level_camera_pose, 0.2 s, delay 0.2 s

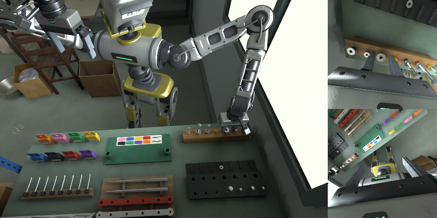R -298 337 485, 0 100 0, -94 0 33, 110. L 256 775 430, 0 100 0, -100 0 -5, 37. Base. Camera 881, -5 81 59, 100 6 0
R425584371500600500406500533110 L564694358500600500400500495037 B500500500

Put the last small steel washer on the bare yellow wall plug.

R426584371 L561693341500600500400500495037
